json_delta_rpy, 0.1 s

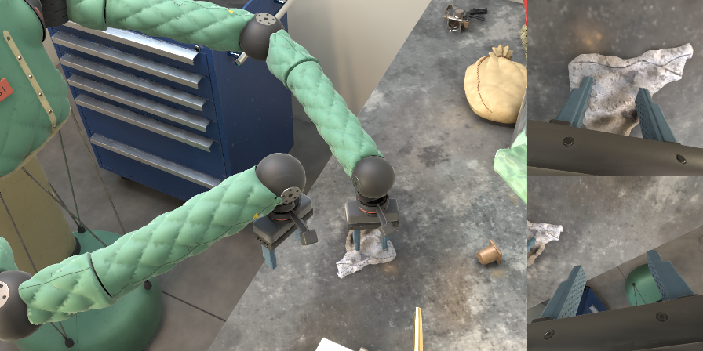R 908 -85 240, 0 1 -100, -28 -96 0, 71. L 1002 137 36, 6 -8 -99, -87 -50 -1, 50. Camera 1300 -735 1310, -36 56 -75, 88 48 -7

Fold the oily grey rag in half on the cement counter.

{"right": {"position": {"x": 8.4, "y": 20.0, "z": -6.0}, "rotation": {"roll": 0.1, "pitch": -0.5, "yaw": -2.1}, "grip": 0.57}, "left": {"position": {"x": -8.9, "y": 9.5, "z": 7.4}, "rotation": {"roll": -3.4, "pitch": -2.3, "yaw": -0.4}, "grip": 0.37}}
